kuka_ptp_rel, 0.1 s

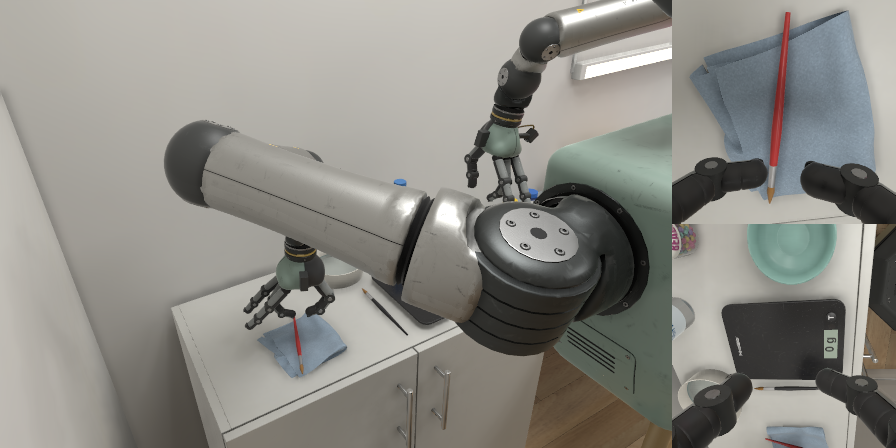R joints 131 38 -123 115 -61 20 -13, 519 -160 1055, 14 14 -98, -99 2 -14, 40, tips 0 -30 145, 23 103 129, 0 28 146, -23 102 129. L joints 106 37 -125 98 -66 4 -139, 551 266 876, 4 8 -100, -30 -95 -9, 18, tips 0 19 129, 23 -102 129, 0 -17 131, -23 -100 131. Torso joints 728. Camera -175 542 1510, 78 -39 -49, -48 -88 -5

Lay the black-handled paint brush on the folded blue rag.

R: GRIP(39.2)
L: PTP_REL {A1 0.05, A2 0.04, A3 0.11, A4 0.14, A5 -0.06, A6 -0.04, A7 0.29}
